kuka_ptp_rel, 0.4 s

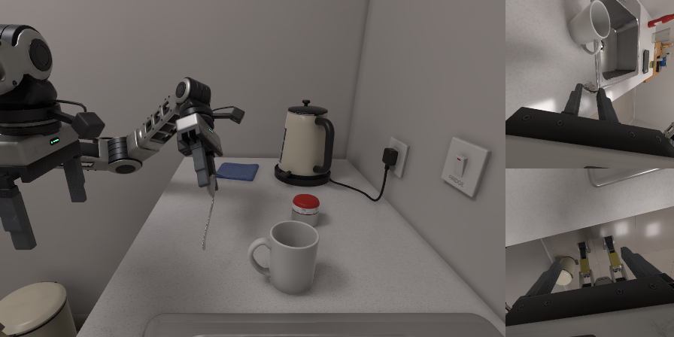R joints 112 14 -81 100 -66 100 -90, 341 10 1061, 0 0 -100, 0 -100 0, 110. L joints 67 36 -31 85 91 -92 27, 538 149 1048, 21 -69 -69, -31 -72 63, 27. Torso joints 346. Camera 607 -348 1275, 3 93 -37, 100 -2 2

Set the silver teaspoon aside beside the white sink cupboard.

L: PTP_REL {A1 1.46, A2 -0.98, A3 -3.12, A4 4.84, A5 -4.23, A6 -0.84, A7 -26.35}
L: GRIP(17.5)
